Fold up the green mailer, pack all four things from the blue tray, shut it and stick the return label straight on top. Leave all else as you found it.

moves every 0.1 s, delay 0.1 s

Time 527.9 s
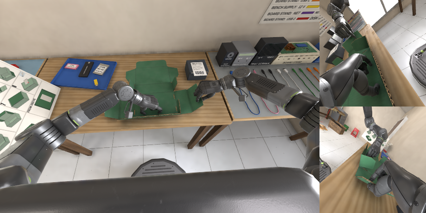C559 R551644345462592497408462495000t515531623i518544622m507544567r490540560l479540554e617581286 L491655332500600502401500489041t514491619i515413621m506457574r490460566l479461559e406604282 E497558

hold
Rt502520494m500500497r500501498l500501498
R496497501500500497500
R490491501501500492500e502487506 Li501487500
R485486502501500488500t502520493m500501499r500501499l500501500e502480509
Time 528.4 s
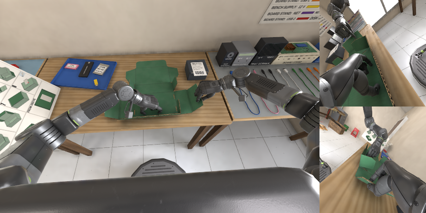C559 R550643345464593497407464495000t515531624i518543623m507544563r490542557l478541551e617579287 L491655332500600502401500488041t514491619i515413621m506457574r490460566l479461559e406604282 E497558

R484485502501500486500
R483486501501500485500
R482486501501499483500
R481486501501499482500
R480486501501500481500
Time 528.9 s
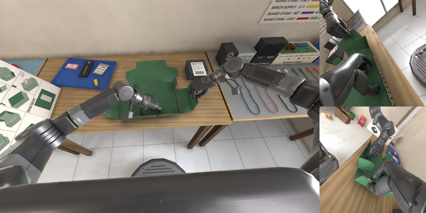C559 R543636344490599499401489494000t516531624i518543623m507545562r490542556l478542551e616569293 L491655332500600502401500488041t514491619i515413621m506457574r490460566l479461559e406604283 E497558

R478487501501500481500 Li501487499
R476487500501500481500
R475488500501500481500
R474489499501500481500e469480528
R472492499502500482500e464481528 Lt499502500
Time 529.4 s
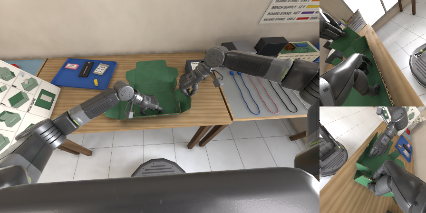C559 R532630343525597501403525494000t515531623i518543623m507545562r490542556l478542551e605561305 L491655332499600502401499489043t513491619i515410620m506457574r490460566l479461559e406604283 E497558

R469494498502500484500 Li501491501
R467496498501500488500 Li501492501
R467499499500500493500
R467501499500500496500 Lt500502501i501493501
R467504499
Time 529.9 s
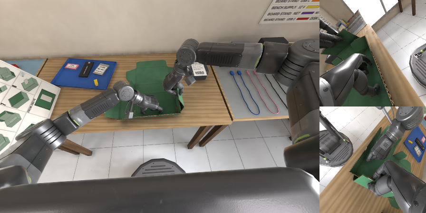C559 R519628342542591502409542495000t515532623i518544623m507545562r490542556l478542551e587557316 L491655332500600502401500489043t513491618i515410621m506457574r490460566l479461559e407604282 E497558

R474504500 Lt501502501i501494501
R486503501
R495500502i504482491r500501500 Li501494501
Li501495502
hold
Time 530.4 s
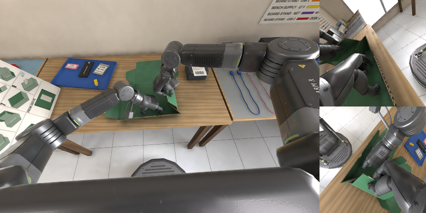C559 R510629341543590502410543495000t516531623i518544623m507545562r490543556l478542551e581558318 L491655332500600502401500489043t513492619i515411621m506457574r490460566l479461559e407604283 E497558

Li501495501
R500500501500500500500 Li501495501
Lt502500501
hold
Li501496500
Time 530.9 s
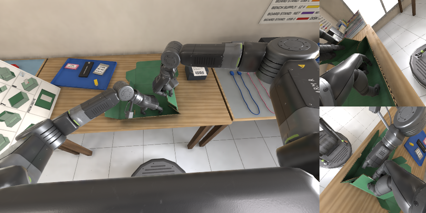C559 R510629341543590502410543495000t515531623i518544623m507545562r490543556l478542551e581558318 L491655332500600502401500489043t514492619i515411621m506457574r490460566l479461559e407604283 E497558

R500500501500500500500 Lt501501500i500497500
hold
Li500498501
Li500498501
Rt501517495i503483491 Li500499500
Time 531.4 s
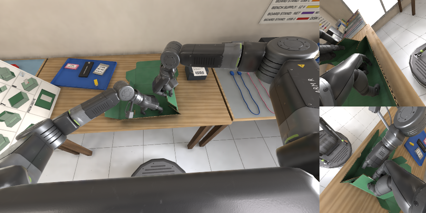C559 R510629341544590503410544496000t515531623i518544623m507545562r490543556l478542551e581558318 L492655332499600502401500489043t513492619i515411621m506457574r490460566l479461559e407604283 E497558

Rt500509498i501492496 Lt501496495i500507491
Rt500500499i500501500 Lt503490488i501513487
Rt500499500 Lt504489489i502515490
Rt500498500i500501501 Lt503495497i500501500
Rt500499500i500501501 Lt501493499i501510497m500500498r500500498l500500499
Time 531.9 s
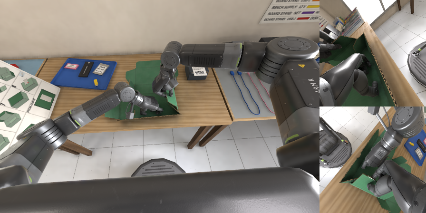C559 R510630341543590502410544495002t516528624i518546624m507545562r490543556l478542551e581558317 L491658331497600501401497489026t516482608i516425608m506457574r490460566l479461559e407605282 E497558

Rt500498500i500502501 Lt501485495i502515494m500500497r500500497l501500497
Rt500492500i498514501m500499505r500500503l500500502 Lt502482493i503518492m500500497
Rt499486500i497522501m500499506r500498506l501498505 Li502510496m500500497r500500497l501499497
Rt500480500i498525501m500500506r500499504l501497504 Lt501510503i498489505m500500502r500500502l500500502
Rt500477498i499523500m500500502r500497504l501498504 Lt499515505m500500502l500500502
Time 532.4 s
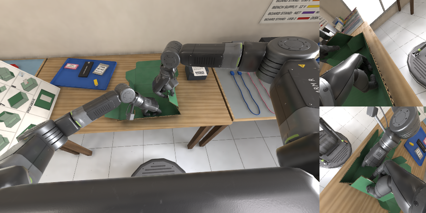C559 R510629341543590502410543495022t515516624i516562625m507544567r490542560l478541554e581558317 L491660331497600500401497489001t518465602i519441602m506457570r491460562l479460556e408605281 E497558

R500499499t500475497i500520500m500500502r500498504l500500503 Lt499516504m500500502
Rt501475496i500519500m500499505 Lt499511502i499493503m500500502l500500502
Rt499481496i500514500l500500502 L499501499i499495502
Rt501498501r500501502 Li499495502l500500501
Rt500508503
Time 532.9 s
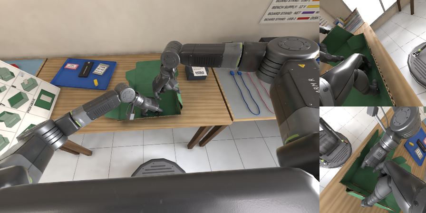C559 R510629341543590502410543495073t515480620i515593626m507543573r490540565l478540559e581558317 L491659331497600501401497489025t516483607i517428607m506457574r491460565l479461560e407605282 E497558

R500499499t500512504 Lt501501500
R501498499500500501500t499510503 L499504499
R504495500500500503500t499507502 L498505500499500501500t501499499
R513490500499500509500
R523485500499500515500t500503501 Lt501498499
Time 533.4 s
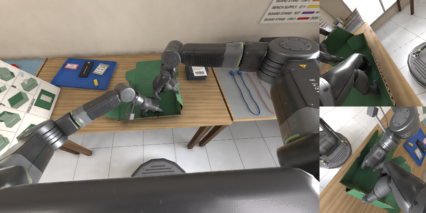C559 R511628341541591502409541495060t515493625i515594626m507543574r490541566l478539559e585558316 L491659331497600500401497490026t517483607i517426607m506457574r491460565l479461560e408605282 E497558

R530482501499500518500t500499500 L499504499500499501500t501498500
R531482502499500519500t500498500 L499502499t501497500i499499503
R533482502499500519500 L498493500t499498500
R532483503499500519500t500499500 L496484503
R523486505499500516500 L489476512500498500500t499499500
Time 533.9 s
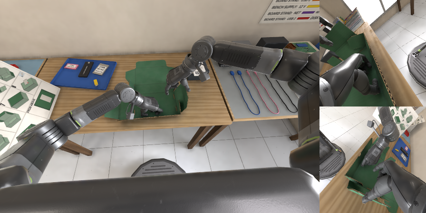C559 R525620342511599501401511495061t515493625i515594626m507543574r490541566l478539559e608561302 L490657331497600500401497489023t517479606i516426609m506457574r491460565l479461560e407604282 E497558

R506490508499501512500t500501500 L481474520500496500500i500502499
R479496512499502505500t500503500e487501511 L471474529500494499500
R458504514499502499500t500504500e468499526 L466475534500493499500i501502498
R449514509500502496500t500504500 L464473536500493499500i500501499
R452524501500502496500t500504500 L465473536500493499500
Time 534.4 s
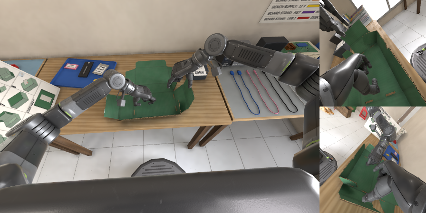C559 R516619347499600499400499497057t515497625i515594626m507543574r490541566l478539559e601563306 L477644345498600500402498479021t517479606i517428608m506457574r491460565l479461560e402597285 E497558

R460532495501502498500 L464475536501495500500
R469538494501502499500 L463479537
R482543496e482520504 L462484540500501500500
R492547498e487522500 L465488538500502500500
R499546499e491523497 L478493524
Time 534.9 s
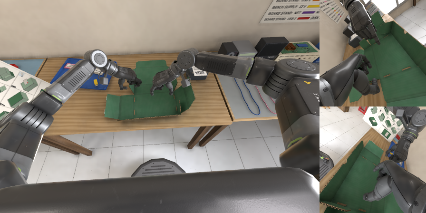C559 R502637346502600499400502499054t515500625i515594626m507543574r490541566l478539559e590572311 L460635363499600500403498476021t517478606i517428608m506457574r491460565l479461560e403588292 E497558

R501543498e491523496
R501533498
R501524498
R500518499
R501515500
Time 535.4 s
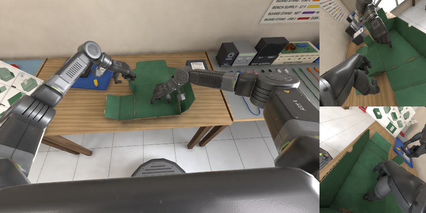C559 R502654346501600500400501499054t515500625i515594626m507543574r490541566l478539559e586581309 L457634367498600500403498477021t517478606i517428608m506457574r491460565l479461560e404587293 E497558

R502514499
Ri499502500 L500500501
hold
Ri498503499
Ri498504499
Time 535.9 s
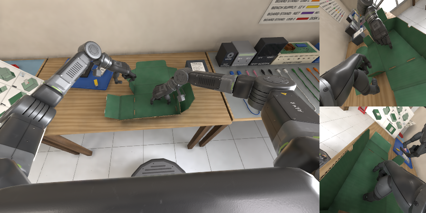C559 R501654347499600500400499499054t515499624i516592626m507543574r490541566l478539559e586582310 L457634368498600500403498477021t517478606i517428608m506457574r491460565l479461560e404588294 E497558

hold
Ri498505499
L499501503
Ri498506499 L499501504
hold
hold
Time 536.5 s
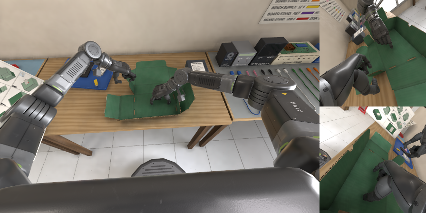C559 R501654347499600500400499499054t515499624i515593625m507543574r490541566l478539559e586582310 L456634369498600500403498476021t517478606i517428608m506457574r491460565l479461560e405587295 E497558

Rt501502500i498507499
hold
L501502505
Ri498507499 L507506520
L511512531
L511519526
Ri499504500 L506525515500500500500
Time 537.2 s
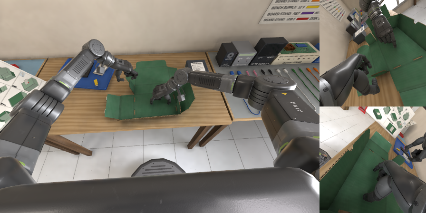C559 R502655347500600500400500499056t515499624i514596625m507543574r490541566l478539559e586581310 L459637376498600500403498477021t517478606i517428608m506457574r491460565l479461560e415586301 E497558

L501528506
Ri500501500 L499524502
Rt499501501 L498515500
Rt500505501i501498501r500500499
Rt500510501i501492502m500500497r500500497l501500498
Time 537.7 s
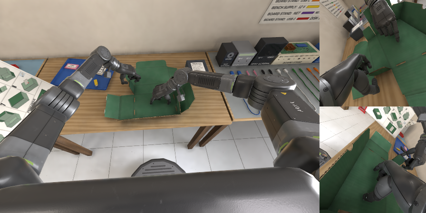C559 R501655347500600500400500499057t516499624i514597626m507543574r490541566l478539559e586581310 L460648378498600500403498477021t517478606i517428608m506457574r491460565l479461560e421588302 E497558

Rt500515501i501487502
Rt500522500i501480501m500500497r500500497l501500497 Lt500499500i500501500
Rt500524500i501478501m500500497r500500497 Lt501495500i501505500
Rt500523500i501479501m500500497l500500498
Rt500517500i501483501m500500497r499500497l500500498 Li500505500
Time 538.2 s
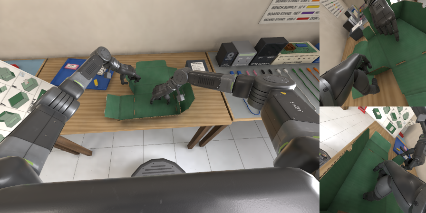C559 R501654347500600500400500499049t516505625i514593626m507543569r491540562l479539556e586581310 L460648378498600500403498477017t517476606i517431608m506457574r491460565l479461560e421588302 E497558

Rt500509500i501488501m500500497l500500498 Lt500498500i500505500
Rt500504500i501493500m500500497r500500497l500501498 Li501505500
Rt500501500i501496500m500500497r500501497l500501498 Lt500498500i501505500
Rt500499500i501497500m500501498r500501498 Lt500497500i500505500
Rt500498500m500501501r500502500 Lt500496500i500505500
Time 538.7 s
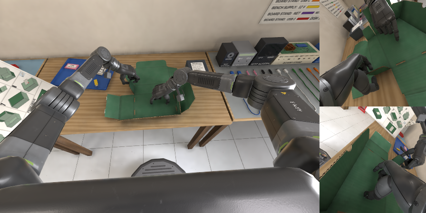C559 R501654347500600500400500499048t515506625i514593626m507544565r490541558l479541552e585581310 L460648378498600500403498477009t517472606i518438608m506457574r491460565l479461560e421588302 E497558

Rt500497500i501498500m500500503r500501502l500500502 Lt500496500i500505500
Rt499496500m500500504r500500503l500500503 Lt500496500i501505500
Ri500499500m500500504r500499503l501499503 Lt500497500i501505500
Rt499496500r500499503l501499503 Lt500497500i501505500
Rm500500503r500499503 Lt500497500i500505500
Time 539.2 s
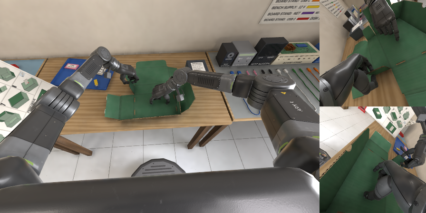C559 R501654347500600500400500500048t515505625i515593625m507544569r490541561l479540555e585581310 L460648378498600500403498477000t517466606i519445608m506457574r491460565l479461560e421588302 E497558

Rt500495500l500500502 Lt500497500
Ri501500501 Lt500500499i500501499
Rm500500501r500500501 Lt501494496i502507495m500500498r499500499l500500498
Rl500500501 Lt502488493i503512491m500500497r500500497
Rm500499501 Lt502485492i503514490m500500497r500500497l501500497
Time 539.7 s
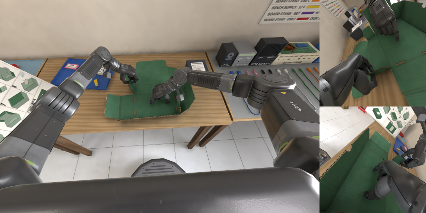C559 R501654347500600500400500499048t516506625i515593626m507544572r490540564l479540558e585581310 L460648378498600500403499477000t517464606i520448608m506457573r490460565l479461559e421588302 E497558

Rr500500501 Lt502486492m500500497r500500497
Lt502485492i503515490m500500497r500500497l501499498
Rm500500501 Lm500500497r500500497l500500498
Lm500500497r500500497l500500498
L499500501m500500497r500500497l500500498
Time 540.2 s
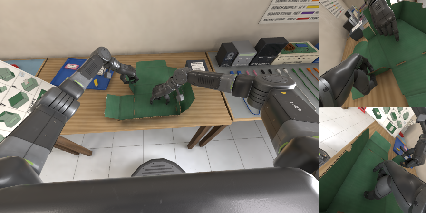C559 R501654347500600500400500500048t516506625i515593626m507543573r490540565l479540558e585581310 L460648378499600500403499477000t517463606i519448608m506457568r490460560l479460555e421588302 E497558

hold
Lm500500497r500499498l500499498
hold
L499499500
L502495496502500501500m500499499r499499499l500499499
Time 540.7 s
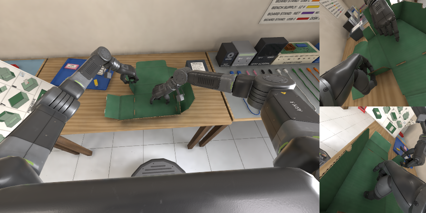C559 R501654347500600500400500500048t516506625i515593626m507543573r490540565l479540558e585581310 L460648378499600500403499477000t517463606i519448608m506457564r491459557l479459552e421588302 E497558

L504491492504500501500
L505490487505500501500
L505490484506500500500m500499499r500498499
L505491480506500501500e472507481
L505492478507500501500e470505478
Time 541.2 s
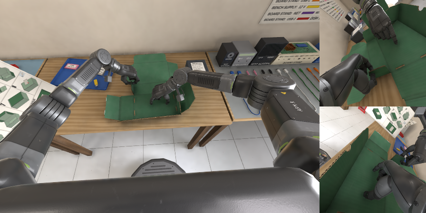C559 R501654347500600500400500499048t516506625i516593626m507543573r490540565l479540558e586581310 L463644373498600509403500477000t517462606i519448609m506455562r490457556l478458551e410592295 E497558

L505494475508500501500
L505497472508500500500
L504501472507500501500
L504505472507500501500
L504509473507500501500
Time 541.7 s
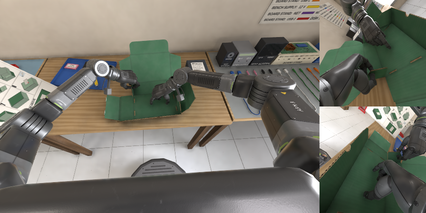C559 R501654347500600500400500499048t516506625i516593626m507543573r490540565l479540558e586581310 L465642362496597524403502476000t516462606i519448609m506455562r490457556l478458551e398595284 E497558

L504513474507500501500
L503517476508500501500
L503519480507501501500
L501518488
L501516495
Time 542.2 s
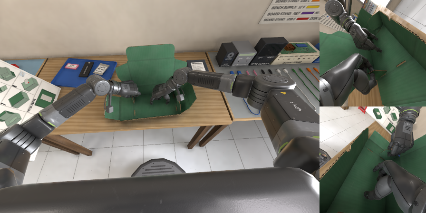C559 R501654347500600500400500499048t515506625i516593626m507543573r490540565l479540558e586581311 L466647353496593536403504477000t517462605i519448608m506455562r490457556l478458551e393599275 E497558

L500515500
L499515502498500501500t503487493
L498515502
hold
hold
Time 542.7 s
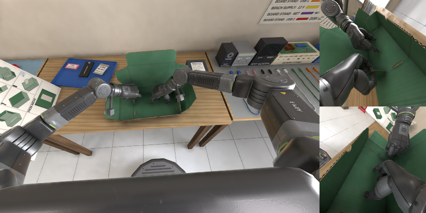C559 R501654348500600501400500499048t515506625i515594626m507543573r490540565l479540558e585581311 L466649353496593536403505477000t517463604i520449606m506455562r490457556l478458551e393600275 E497558

hold
R506504499t501500500
R506493499t501509499i500491500m500500499 Lt503483491i503516489
R505478500499500500500t501522498i501477500m500500497r500500498l500500498
R504463501500499501500t502533494i502466497r500500497e512480502
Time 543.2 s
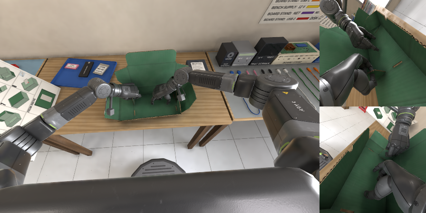C559 R503649346501600500400501499025t516520624i515578626m507543571r490540564l478540557e587579310 L466649352496593535403504477000t517464604i520449606m506455562r490457556l478458551e393599274 E497558

R505453501500498503500t502535491i503466492m500500497l501501498e514476502
R499510501500500500500t503527491i504470489m500500497r500500497l501501498e497506499 L500500501500500500500
Rt501513495m500500497r500500497l501501498
Rt501506498i501489496m500500497l500500498
Rm500500497r500500497l500500498
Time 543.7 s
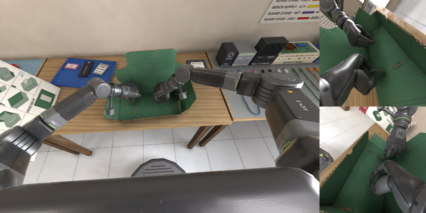C559 R503649346500600500400500499000t517544619i518553621m507543567r490540560l479541554e588579309 L466649352496593535403505477000t517463605i520449607m506455562r490457556l478458551e393599273 E497558

Rt501507497m500500497l500500498
Rt498480506i497517505m500500505r500500505l500499505
R501497499t498475505i497523504
R502484499t498476505 L499505498
R504469498500499502500m499500502r500500502 L498508497499500501500
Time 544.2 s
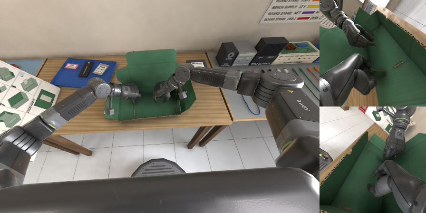C559 R503647346500600500400500499022t515522624i515574625m507543571r491540564l479539558e589578309 L466649352496593535403505477000t517463605i520449607m506455562r490457556l478458551e393599273 E497558

R505459497500498502500m499500504r500500502l500500501 L497511497
R507457497499497503500t500499500 L497513497
R515457501499497503500e518481496 L497512498
R526460504499497503500e523482492 L497511499498500501500
R538463507499498503500e528484487 L497510500
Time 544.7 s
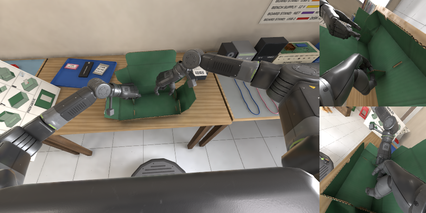C559 R511625347495600500400495494028t515517625i515577625m506543574r491540566l479539559e598569308 L466649353496594535403505477000t516463605i520449607m506455562r490457556l478458551e393599274 E497558

R545468508499498504500e530489483 L497509501
R550475509499498505500e530492480
R552481509499498506500
R554489509499498507500
R554498508499498509500
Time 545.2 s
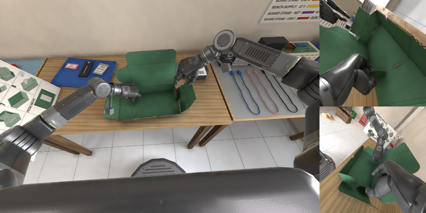C559 R536614350485599499402485491028t515517625i515577625m506543574r491540566l479539559e612566298 L466649353496594535403504477000t517463605i520449607m506455562r490457556l478458551e393599274 E497558

R554507508498499512500
R551515507498499515500
R536523505498500512500e505514489
R518529503499500508500e499513496
R504532502
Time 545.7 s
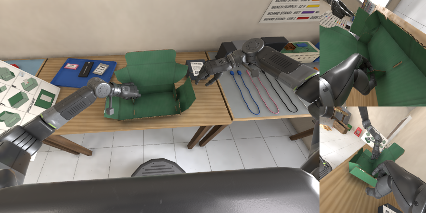C559 R553622353466594496406466491028t515517625i515577625m506543574r491540566l479539559e616572290 L465649353496594535403504477000t517463605i520449607m506455562r490457556l478458551e392599274 E497558

R497535502
R494535501
R495533500
R496521500
hold
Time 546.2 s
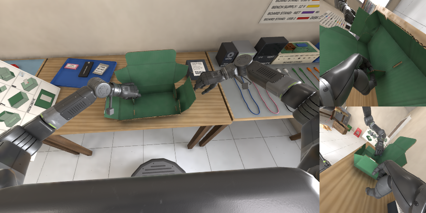C559 R552638352466594496407465491028t515517625i515577625m506543574r491540566l479539559e613580291 L465649353496594535403504477000t517463605i520449607m506455562r490457556l478458551e392599274 E497558

hold
hold
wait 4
R498499501
hold
hold
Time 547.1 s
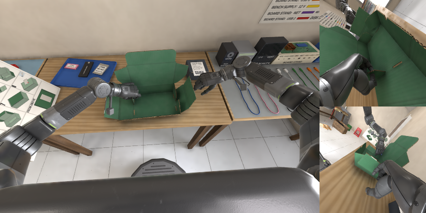C559 R552638352466594496407466491028t515517625i515577625m506543574r491540566l479539559e613580291 L465649353496594535403504477000t517463605i520449607m506455562r490457556l478458551e392599274 E497558

hold
L497506501
L496504502
L497502503
L497499503
hold
R500499499
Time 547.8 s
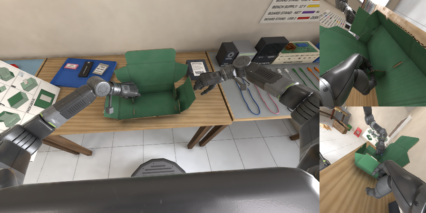C559 R552638352466594496407466491028t515517625i515577625m506543574r491540566l479539559e613580291 L465648353496594534403504477000t516463605i520449607m506455562r490457556l478458551e393599274 E497558

hold
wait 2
R487495500500501501500 L499500500497500500500
R474492500500501503500e495500505 L499499501495500500500
R466490500500501505500e494501505 L499499502495500500500
R467490500499501506500
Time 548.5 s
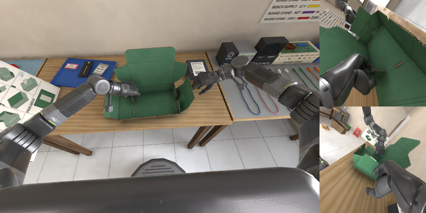C559 R546637352463593496407463492028t515517625i515577625m506543574r491540566l479539559e611580292 L465648354496595530403503477000t516463605i520449607m506455562r490457556l478458551e394598276 E497558

R468492498499500507500
R470494497500500506500
R472497497500500505500
R473500497500500503500i500500501
R474503497500500502500i500501501
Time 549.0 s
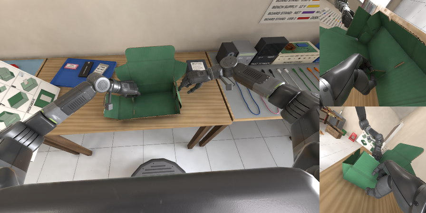C559 R531634352455589496411454493027t515517625i515576625m506543574r491540566l479539559e607584294 L465648354496596529403503477000t516463605i520449607m506455562r490457556l478458551e394598277 E497558

R475504496e491504505
R484503497500500501500e495501504
R492501498i500505501
Ri499506501
Ri499507501
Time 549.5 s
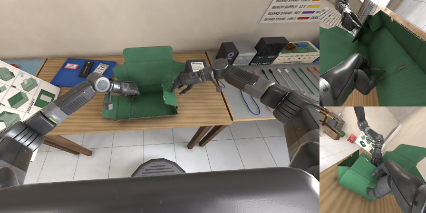C559 R523634351453588495412452493026t515517625i516573625m506543574r491540566l479539559e605584296 L465648354496596529403503477000t517463605i520449608m506455562r490457556l478458551e394598277 E497558

Ri499507500 Lt503483489i504517487
hold
hold
R492503497500501498500
R485506496500501497500
